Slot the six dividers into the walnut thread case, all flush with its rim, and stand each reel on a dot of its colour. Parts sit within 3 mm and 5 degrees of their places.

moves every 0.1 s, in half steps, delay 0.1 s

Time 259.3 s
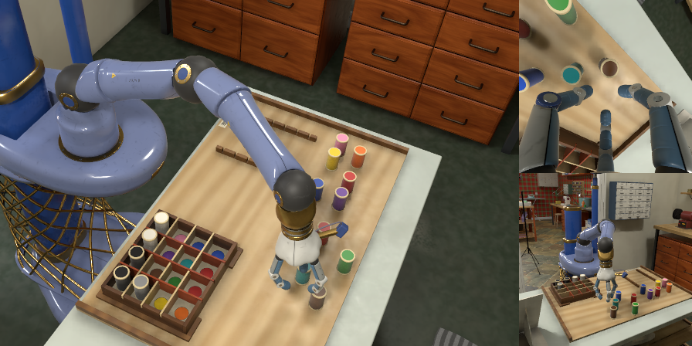C549 R541770409515598488474492404043t500470646i525515646m474515647e480706480

R542510499
R520508496
R506508496
hold
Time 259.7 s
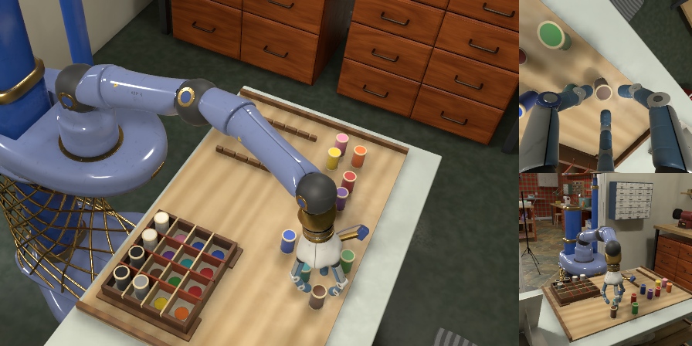C549 R546772409516598488474492404043t500470646i525515646m474515647e481712476

R500502500
hold
hold
hold
R498514499
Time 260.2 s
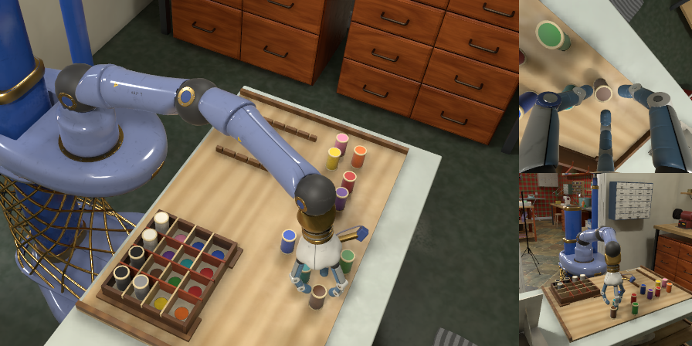C549 R546773409517598488474492404043t500470646i525515646m474515647e481712476

R498528499
R498532499501500503500
R498528499t500502501i498499501m503498500
R500520500500500500500t500504501i497498501m505497500
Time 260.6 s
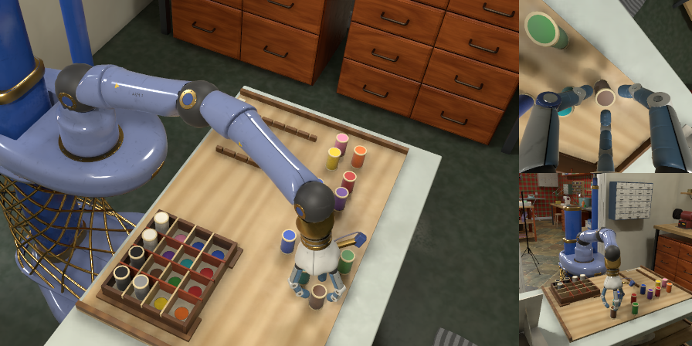C549 R546778408516598488474493404043t500470646i525515646m474515647e481713476

R501512503t500504500i496498500m505497499
R500506500t500506500i495497500m505497500
Rt500502499i498499499m502499499
Rt500507497i490494496m509494496
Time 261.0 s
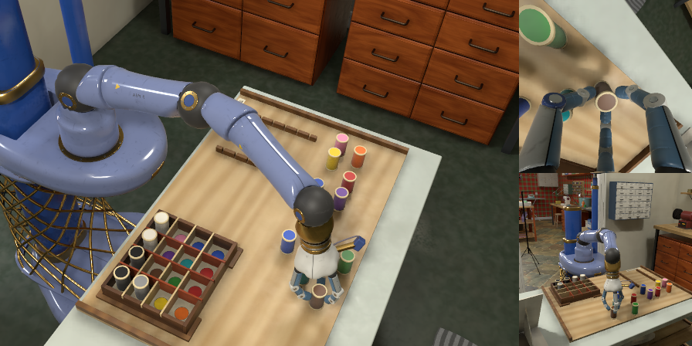C549 R546781408516598488474492404032t500476647i521512647m480512647e482714476

Rt500514493i482489490m518489490
Rt500520491i475486485m525486485
Rt500521490i475485484m526486484
Rt500521489i474485484m526485483
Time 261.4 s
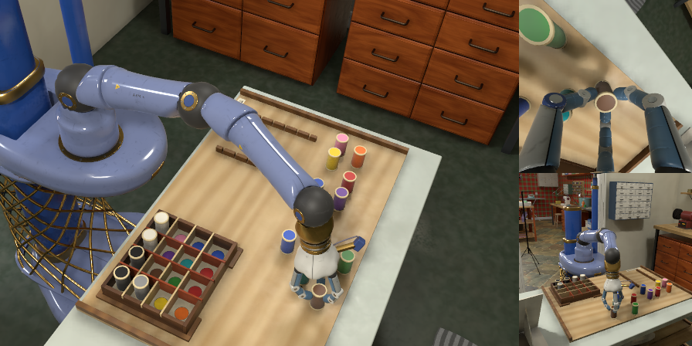C549 R546781408516598488474492404027t500478645i519511645m482510645e482714476

Rt500520490i475485485
R500496500i476485485m525486484
R500484500
R498466499
R497438501
